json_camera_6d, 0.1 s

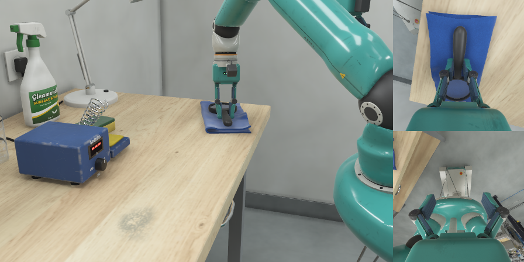R 399 -227 1126, 0 94 35, 88 -16 44, 96. L 80 -50 1164, 1 98 18, -100 2 -5, 20. Camera 1270, 0 -94 -35
{"right": {"position": [0.399, -0.227, 1.126], "rotation": [-0.469, -0.311, 0.826, 0.883, -0.163, 0.440], "gripper": 0.096}, "left": {"position": [0.080, -0.050, 1.164], "rotation": [0.056, 0.183, -0.981, -0.998, 0.017, -0.054], "gripper": 0.020}}

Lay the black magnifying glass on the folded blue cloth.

{"right": {"position": [0.399, -0.227, 1.126], "rotation": [-0.469, -0.312, 0.826, 0.883, -0.163, 0.440], "gripper": 0.096}, "left": {"position": [0.080, -0.049, 1.165], "rotation": [0.056, 0.182, -0.982, -0.998, 0.017, -0.054], "gripper": 0.042}}
